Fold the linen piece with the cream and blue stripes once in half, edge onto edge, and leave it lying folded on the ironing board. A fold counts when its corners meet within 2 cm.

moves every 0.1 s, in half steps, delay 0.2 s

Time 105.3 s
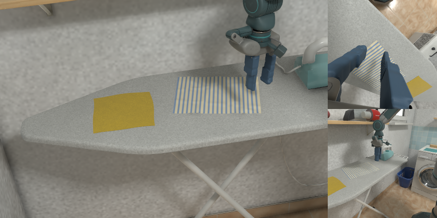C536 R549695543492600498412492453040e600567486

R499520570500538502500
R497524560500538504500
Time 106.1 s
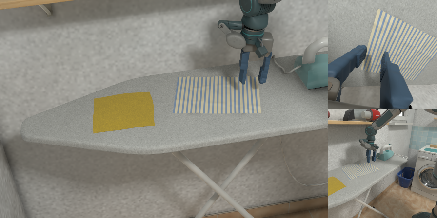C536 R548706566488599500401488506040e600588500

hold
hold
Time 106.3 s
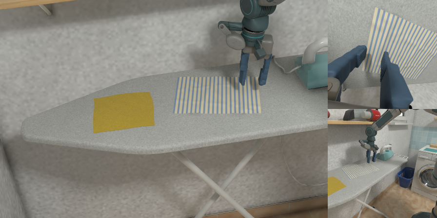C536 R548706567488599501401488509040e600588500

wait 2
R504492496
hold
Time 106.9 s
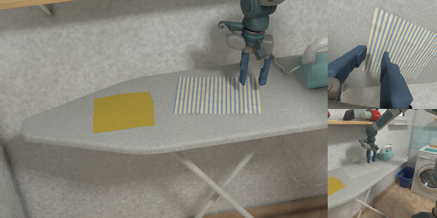C536 R548706566488599501401488509040e600588500

hold
R504522498500502500500
R506544496
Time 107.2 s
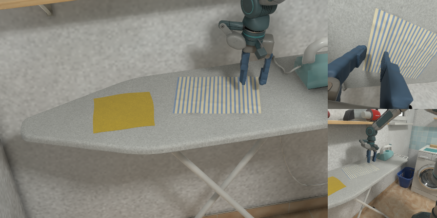C536 R548706566488599501401488509040e600587500

R506546496498502500500
R504530498
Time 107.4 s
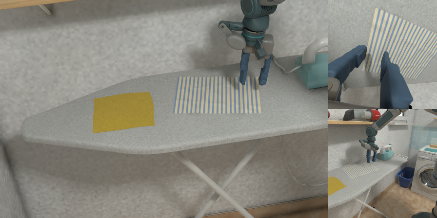C536 R548706566488599501401488509040e600588500

R502520498
R502516496
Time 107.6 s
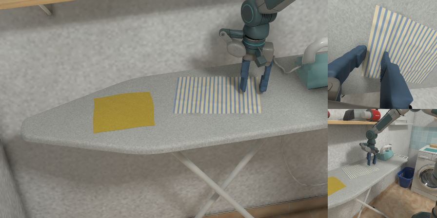C536 R549712566488599501401488510040e599592501

R502508498
hold
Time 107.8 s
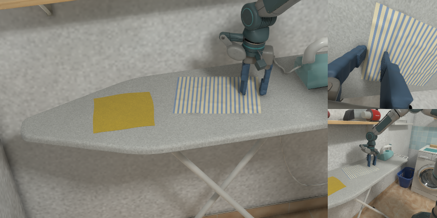C536 R549716566488599500401488510040e599594502

hold
R502506498500500504495
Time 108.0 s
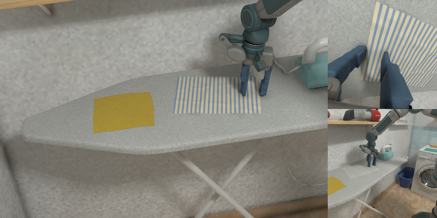C536 R549716566488599501401488510040e599595502

R502508498502500504490
R500508498502500506500
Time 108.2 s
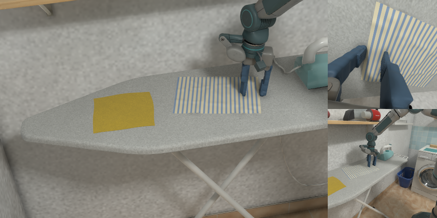C536 R549716566489599501401489510040e599595502

R498508498500500508494
R498508498500500510500
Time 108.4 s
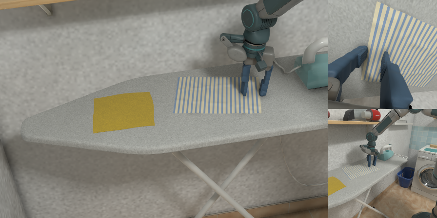C536 R549716566488599501401488511037e599594502

R498508498501500512495
R498508496501498514500
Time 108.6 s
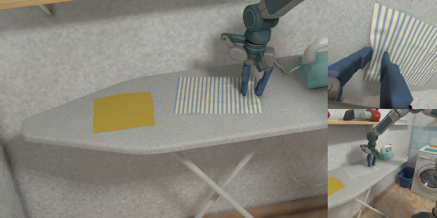C536 R549716566486599501402486511025e599594502

R500508496501498516495
R500508496501500518500
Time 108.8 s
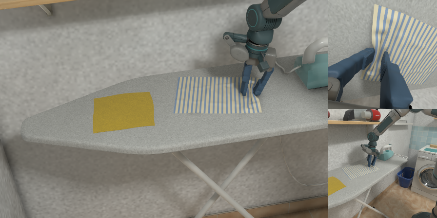C536 R549716566482598502402482511020e601593503

R500508494503500522495
R500508494503500526500
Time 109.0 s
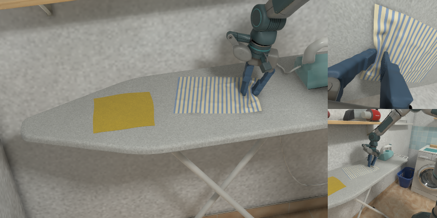C536 R549716567477597502403477510015e602592503

R498508494501500528500
R498508494503500530500
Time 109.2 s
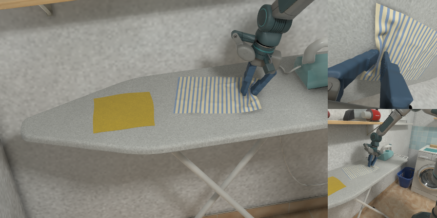C536 R549716567472596503405472510011e604590504

R498508494503500530491
R500508494501500520500
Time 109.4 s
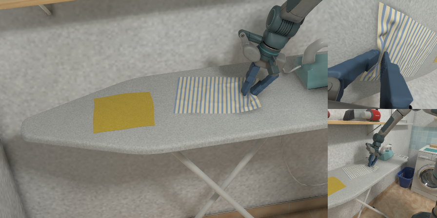C536 R549716567460592504409460510009e607589505

hold
R500508494500500502500
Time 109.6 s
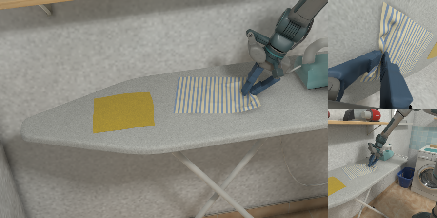C536 R549716567453588505412453509005e610589506

R500506494
R500498494
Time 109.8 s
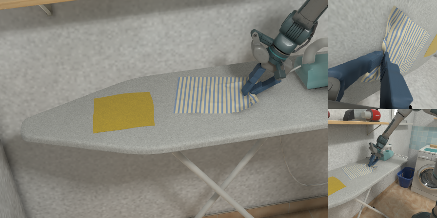C536 R549716567448585505415447509001e611589507

R498486494
R496470496500498498500
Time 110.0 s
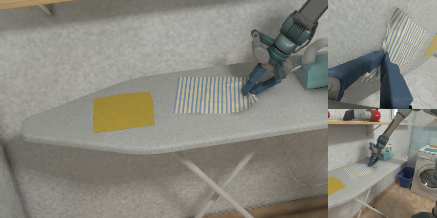C536 R549716567447585506416447509001e611589507

R496458498500500496500
R498470498
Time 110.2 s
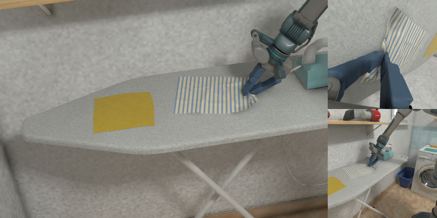C536 R549716566447585505416447509001e611589506

R500488498
hold
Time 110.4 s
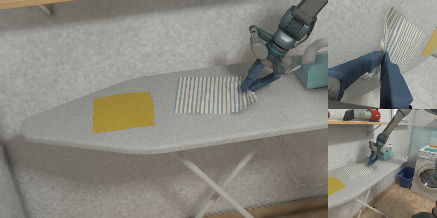C536 R548713566448585505415448509001e610586505

hold
R502496498
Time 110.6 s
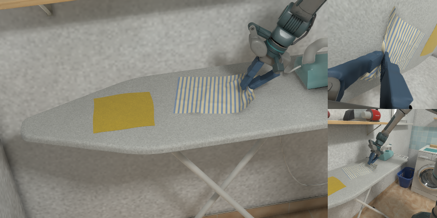C536 R548710566449586505415449509001e610585505

hold
hold
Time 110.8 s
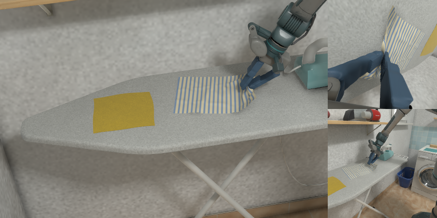C536 R548710566449586505415449509001e610585505

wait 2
R490478500498498490500
R476462501497500482500
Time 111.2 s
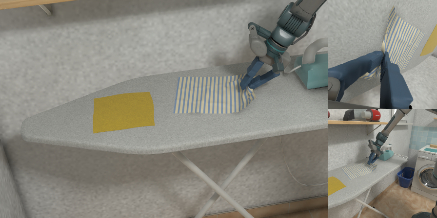C536 R548710566449586505415449509001e610585505

R460458504499500480500
R454468504499500482500
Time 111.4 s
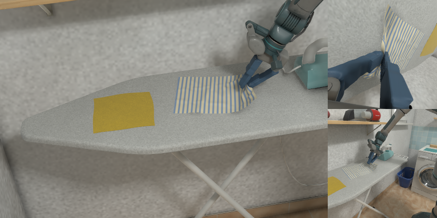C536 R546708567452588504413452509002e610585504

R446478506499500484500
R440488507499500486500
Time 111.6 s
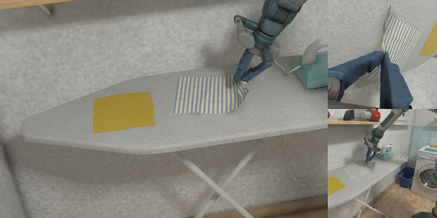C536 R541704567459591504409459509002e606584502

R436498507499500488500
R434506507499500488500
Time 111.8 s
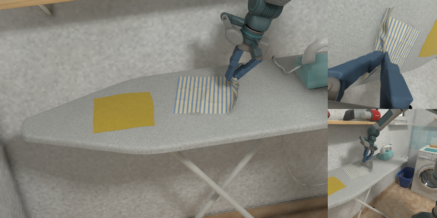C536 R535702568464593503407464510002e602586500

R434514507501500486500
R436518507501502488500
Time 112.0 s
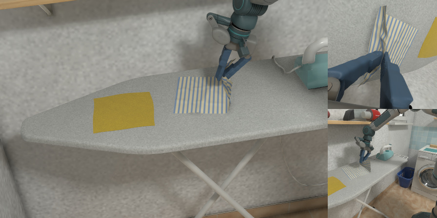C536 R528703569469595502405469510002e597591500

R438522505504502492500
R442526503508500498500
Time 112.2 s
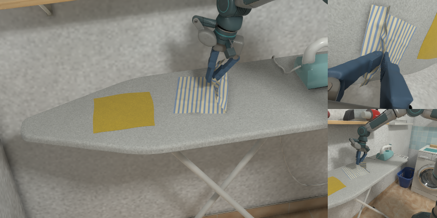C536 R521705569474597502404474510002e592600500

R448526504512500507500
R452524504513500513500
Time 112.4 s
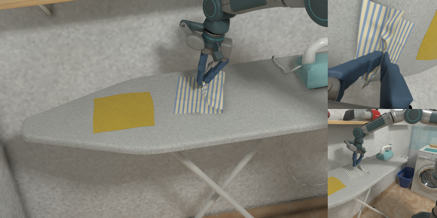C536 R514707570477597503403477510002e588610499

R460520504513498515500
R468516503511498515500
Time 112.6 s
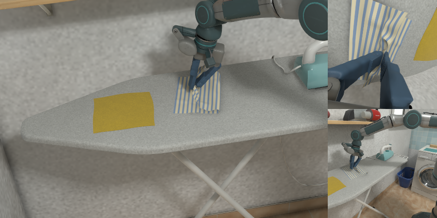C536 R508711570475596507404474509002e585618498

R482506501
hold
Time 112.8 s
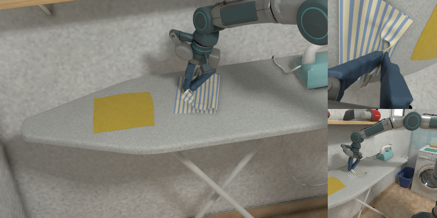C536 R505713571471595510405470508001e584620497

hold
hold
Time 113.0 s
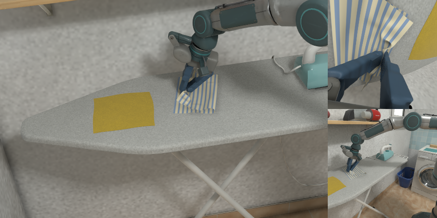C536 R502714571468594513406467506001e584620497

R504498496
hold
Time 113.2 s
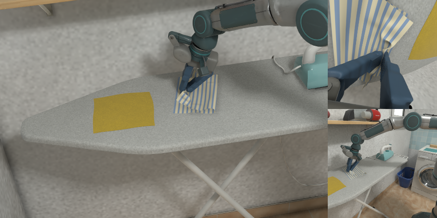C536 R502714571467594513406466506001e584621497

hold
hold
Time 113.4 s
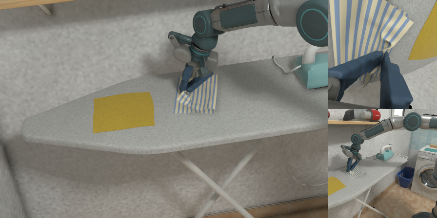C536 R502714571467594513406466507001e584621497

hold
R488486497502500506511
R474478499503498512520
R468478499503498514500
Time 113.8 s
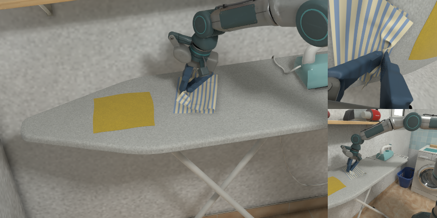C536 R502714571467594513406466507001e584621497

R472484499501498514524
R476490499501498516500
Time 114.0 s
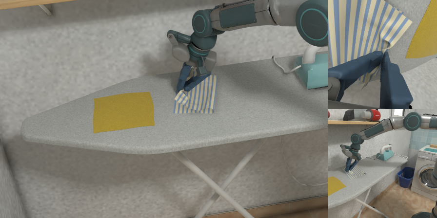C536 R499712571464592513407463506004e583620496

R480496499501498516500
R486500499501498516500
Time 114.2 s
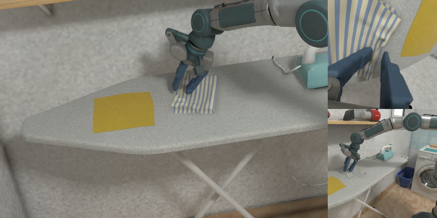C536 R495711572459590513409458505028e583621496

R490504498501498514500
R496504498502500508500
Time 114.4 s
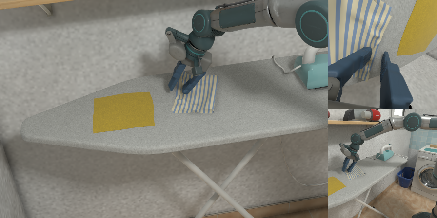C536 R493711572454588513412453504028e584622497

R500502496
hold
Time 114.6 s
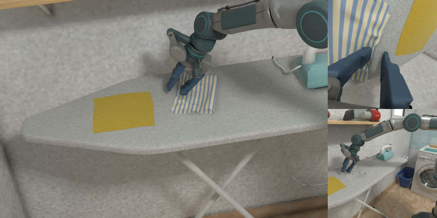C536 R491712572450585513414449504028e584622497

hold
R506488498496500502500
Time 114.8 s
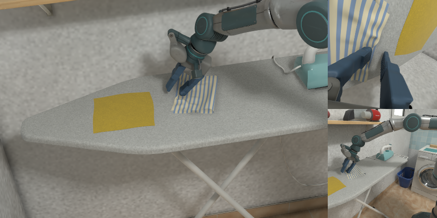C536 R491712572449585514415448504028e584622497

R514478505494500502500
R525480521500500502500
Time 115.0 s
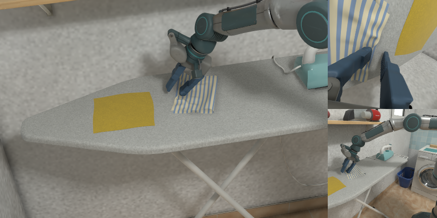C536 R491712572449585514415448504028e584622497

R533492531506500502500
R525504525506498506500
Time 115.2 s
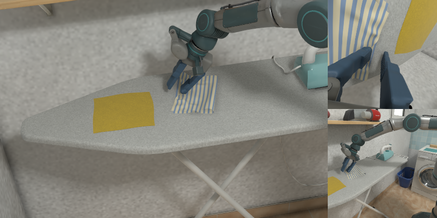C536 R492710573449585512415448505028e585622498

R511508515504498510500
R494504506506500506500
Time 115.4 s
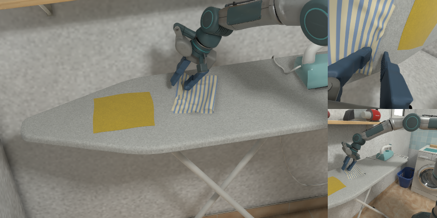C536 R495710576448584513415447504028e587622499

R486498501508500504500
R480492499506500506500
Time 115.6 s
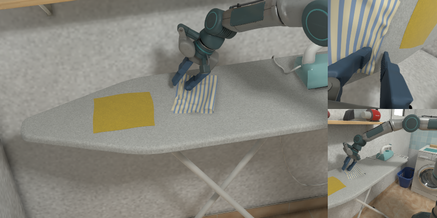C536 R496711579444582514417444503028e588623500

R484486501504498510500
R486486505507498514500
